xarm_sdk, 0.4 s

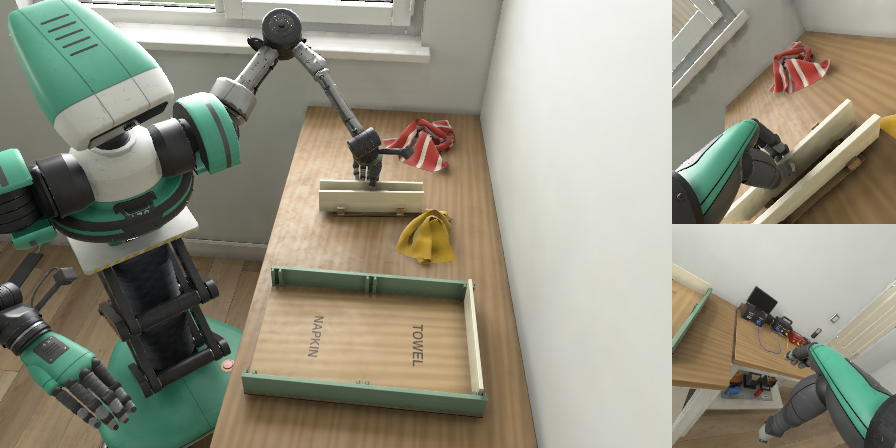R 539 -205 203, 36 15 -92, 85 36 39, 96, tips 15 -12 123, 21 106 124, 4 106 125, -13 107 122, -28 104 102. L 208 591 72, 0 0 -100, 70 -72 0, 1, tips 16 -38 124, 20 -56 126, 4 -54 125, -13 -50 122, -28 -50 109. Base. Camera 1125 -187 975, -61 44 -66, 58 82 0
right.set_servo_cartesian([539.2, -205.2, 202.8, 157.1, -0.1, 113.0])
right.set_gripper_position(850)
right.move_thumb(15.0, -12.0, 123.1)
right.move_index(21.1, 105.7, 124.2)
right.move_middle(4.0, 106.3, 125.3)
right.move_ring(-12.5, 106.8, 121.6)
right.move_little(-28.2, 104.4, 102.2)
left.set_servo_cartesian([208.5, 590.6, 72.0, 179.9, -0.2, 44.1])
left.set_gripper_position(11)
left.move_thumb(16.2, -38.4, 124.3)
left.move_index(20.5, -55.8, 126.4)
left.move_middle(3.9, -53.6, 125.0)
left.move_ring(-12.8, -50.5, 122.0)
left.move_little(-27.8, -50.3, 109.0)
base.move(0.0, 0.0, 0.0)

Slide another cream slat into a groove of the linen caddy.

right.set_servo_cartesian([539.2, -205.5, 202.8, 157.1, -0.1, 113.0])
right.move_thumb(14.9, -11.9, 123.1)
right.move_index(21.1, 105.6, 124.3)
right.move_middle(3.9, 106.2, 125.3)
right.move_ring(-12.6, 106.7, 121.6)
right.move_little(-28.2, 104.3, 102.2)
left.set_servo_cartesian([208.1, 591.2, 92.8, 179.8, -0.2, 44.2])
left.set_gripper_position(4)
left.move_thumb(20.3, -78.2, 101.4)
left.move_index(19.4, -29.6, 113.3)
left.move_middle(4.7, -42.9, 119.2)
left.move_ring(-11.2, -44.1, 119.2)
left.move_little(-27.7, -50.3, 109.0)
base.move(-0.2, 0.1, 0.0)
